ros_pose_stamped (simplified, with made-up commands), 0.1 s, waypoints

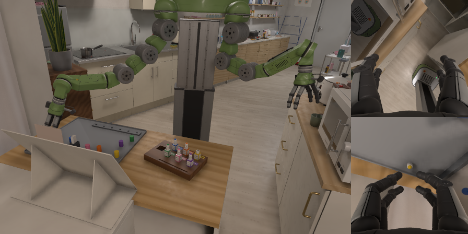R 417 -753 57, 8 -36 -93, 98 20 0, 29, tips 19 -22 147, 18 22 147, -18 22 146, -18 -22 146. L 391 508 254, 15 15 -98, 46 -89 -6, 126, tips 18 74 147, 18 -74 147, -18 -74 147, -18 74 147. Base. Camera 1491 -75 672, -90 -3 -43, -5 100 4
right_pose: {position: {x: 0.4170, y: -0.7533, z: 0.0573}, orientation: {x: 0.621, y: 0.760, z: -0.119, w: 0.147}}
right_gripper: {position: 0.0288}
right_thumb: {thumb_x: 0.0185, thumb_y: -0.0224, thumb_z: 0.1467}
right_index: {index_x: 0.0184, index_y: 0.0225, index_z: 0.1469}
right_middle: {middle_x: -0.0184, middle_y: 0.0215, middle_z: 0.1463}
right_ring: {ring_x: -0.0184, ring_y: -0.0221, ring_z: 0.1463}
left_pose: {position: {x: 0.3905, y: 0.5082, z: 0.2539}, orientation: {x: -0.967, y: -0.232, z: -0.090, w: 0.055}}
left_gripper: {position: 0.1261}
left_thumb: {thumb_x: 0.0184, thumb_y: 0.0740, thumb_z: 0.1466}
left_index: {index_x: 0.0184, index_y: -0.0741, index_z: 0.1465}
left_middle: {middle_x: -0.0184, middle_y: -0.0741, middle_z: 0.1465}
left_ring: {ring_x: -0.0184, ring_y: 0.0741, ring_z: 0.1465}
base: {forward: 0.0000, left: 0.0000, turn_left: 0.000}

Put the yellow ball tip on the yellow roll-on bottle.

right_pose: {position: {x: 0.4194, y: -0.7502, z: 0.0340}, orientation: {x: 0.616, y: 0.765, z: -0.119, w: 0.146}}
right_gripper: {position: 0.0282}
right_thumb: {thumb_x: 0.0185, thumb_y: -0.0224, thumb_z: 0.1466}
right_index: {index_x: 0.0184, index_y: 0.0224, index_z: 0.1470}
right_middle: {middle_x: -0.0184, middle_y: 0.0213, middle_z: 0.1463}
right_ring: {ring_x: -0.0184, ring_y: -0.0214, ring_z: 0.1463}
left_pose: {position: {x: 0.3907, y: 0.5087, z: 0.2535}, orientation: {x: -0.968, y: -0.229, z: -0.090, w: 0.053}}
base: {forward: 0.0000, left: -0.0007, turn_left: 0.000}
